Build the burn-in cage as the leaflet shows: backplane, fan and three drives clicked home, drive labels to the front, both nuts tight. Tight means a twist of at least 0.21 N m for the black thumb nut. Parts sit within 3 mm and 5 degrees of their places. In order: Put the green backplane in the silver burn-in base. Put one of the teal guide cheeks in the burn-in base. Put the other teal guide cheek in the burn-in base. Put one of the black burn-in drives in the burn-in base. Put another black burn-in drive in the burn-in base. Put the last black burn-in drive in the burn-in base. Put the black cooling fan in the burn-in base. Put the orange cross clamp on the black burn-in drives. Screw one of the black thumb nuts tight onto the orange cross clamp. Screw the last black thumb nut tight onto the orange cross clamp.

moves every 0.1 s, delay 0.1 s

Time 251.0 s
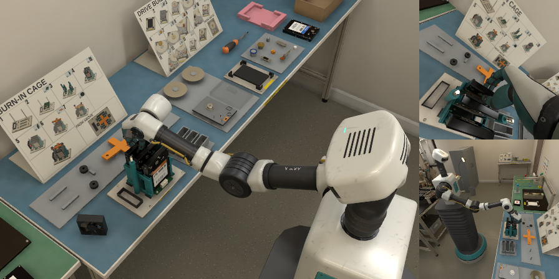C548 R438784497506600497420506560014t515531624i524560625m506561625r490543556l478542551e518747437

R502510498
R502513498t503528489m499487495
R502516499
R502517499
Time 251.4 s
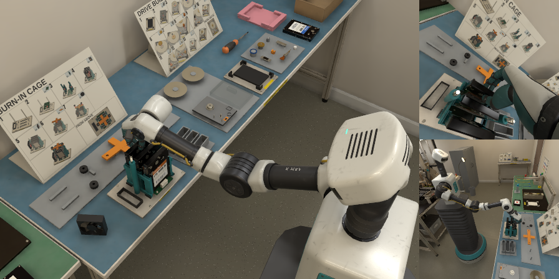C548 R438785497504600498420505560014t515531624i524560625m505560624r490543556l478542551e518746437

R502518498
hold
hold
R503513498
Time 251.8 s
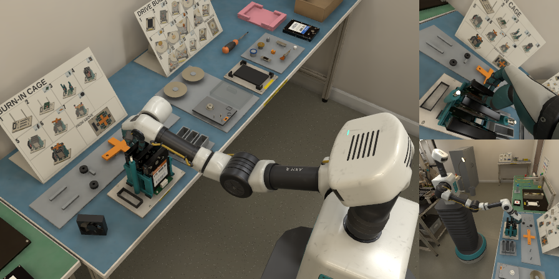C548 R438785497504600498420504560014t514530624i524559625m505559624r490543556l478542551e518746437

R503509498
R503503498
R503497498
R503495498
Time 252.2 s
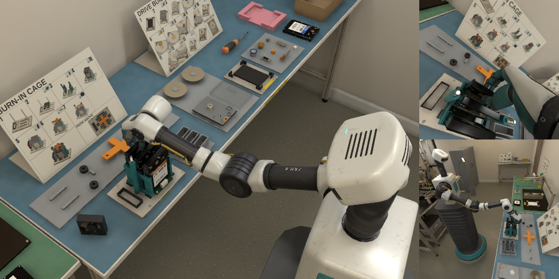C548 R438785497505600497420506560014t515530624i524559625m505560625r490543556l478542551e518747437

R502493498
hold
hold
hold
